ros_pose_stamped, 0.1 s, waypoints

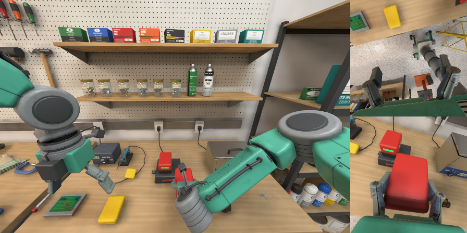R 500 -40 176, 81 2 -59, 3 -100 0, 77. L 337 229 352, 0 0 -100, 0 -100 0, 116. Base. Head 0 22. Camera 137 2 632, 93 0 -38, 0 -100 0
right_pose: {position: {x: 0.5002, y: -0.0396, z: 0.1756}, orientation: {x: -0.891, y: -0.014, z: -0.453, w: 0.006}}
right_gripper: {position: 0.0773}
left_pose: {position: {x: 0.3368, y: 0.2286, z: 0.3522}, orientation: {x: 1.000, y: 0.000, z: -0.001, w: 0.001}}
left_gripper: {position: 0.1160}
base: {forward: 0.0000, left: 0.0000, turn_left: 0.000}
head: {pan: 0.000, tilt: 0.384}

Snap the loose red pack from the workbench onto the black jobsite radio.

right_pose: {position: {x: 0.4980, y: -0.1057, z: 0.2167}, orientation: {x: -0.890, y: -0.014, z: -0.456, w: 0.005}}
right_gripper: {position: 0.0676}
left_pose: {position: {x: 0.3365, y: 0.2290, z: 0.3515}, orientation: {x: 1.000, y: 0.000, z: -0.001, w: 0.000}}
base: {forward: 0.0008, left: 0.0001, turn_left: -0.001}
head: {pan: -0.004, tilt: 0.374}
